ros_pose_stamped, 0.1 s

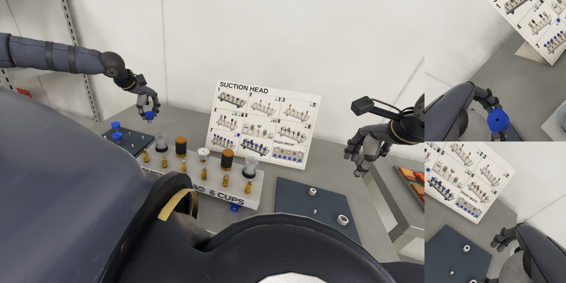R 489 -443 207, 0 0 -100, 100 -2 0, 52, tips 15 13 124, 24 80 126, 6 80 126, -10 40 66, -21 39 60. L 599 223 144, 0 0 -100, -97 25 0, 30, tips 15 -23 124, 24 -68 125, 6 -68 125, -10 -42 56, -22 -41 51. Base. Camera 20 -189 489, 81 21 -55, 30 -95 8
right_pose: {position: {x: 0.4891, y: -0.4428, z: 0.2068}, orientation: {x: 0.715, y: 0.699, z: 0.001, w: 0.000}}
right_gripper: {position: 0.0518}
right_thumb: {thumb_x: 0.0153, thumb_y: 0.0131, thumb_z: 0.1243}
right_index: {index_x: 0.0237, index_y: 0.0798, index_z: 0.1257}
right_middle: {middle_x: 0.0061, middle_y: 0.0798, middle_z: 0.1256}
right_ring: {ring_x: -0.0099, ring_y: 0.0400, ring_z: 0.0658}
right_little: {little_x: -0.0215, little_y: 0.0392, little_z: 0.0599}
left_pose: {position: {x: 0.5994, y: 0.2231, z: 0.1441}, orientation: {x: -0.612, y: 0.791, z: -0.002, w: 0.002}}
left_gripper: {position: 0.0301}
left_thumb: {thumb_x: 0.0147, thumb_y: -0.0227, thumb_z: 0.1240}
left_index: {index_x: 0.0242, index_y: -0.0675, index_z: 0.1252}
left_middle: {middle_x: 0.0061, middle_y: -0.0680, middle_z: 0.1245}
left_ring: {ring_x: -0.0097, ring_y: -0.0420, ring_z: 0.0561}
left_little: {little_x: -0.0217, little_y: -0.0413, little_z: 0.0514}
base: {forward: 0.0000, left: 0.0000, turn_left: 0.000}

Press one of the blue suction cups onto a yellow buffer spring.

right_pose: {position: {x: 0.4897, y: -0.4424, z: 0.2066}, orientation: {x: 0.715, y: 0.699, z: 0.001, w: 0.000}}
right_thumb: {thumb_x: 0.0155, thumb_y: 0.0127, thumb_z: 0.1243}
right_index: {index_x: 0.0237, index_y: 0.0795, index_z: 0.1257}
right_middle: {middle_x: 0.0061, middle_y: 0.0794, middle_z: 0.1256}
right_little: {little_x: -0.0217, little_y: 0.0391, little_z: 0.0593}
left_pose: {position: {x: 0.5810, y: 0.1718, z: 0.1611}, orientation: {x: -0.587, y: 0.810, z: 0.000, w: -0.001}}
left_gripper: {position: 0.0152}
left_thumb: {thumb_x: 0.0157, thumb_y: -0.0367, thumb_z: 0.1210}
left_index: {index_x: 0.0226, index_y: -0.0591, index_z: 0.1232}
left_middle: {middle_x: 0.0060, middle_y: -0.0628, middle_z: 0.1229}
left_ring: {ring_x: -0.0102, ring_y: -0.0425, ring_z: 0.0555}
left_little: {little_x: -0.0215, little_y: -0.0417, little_z: 0.0509}
base: {forward: 0.0001, left: 0.0000, turn_left: 0.001}
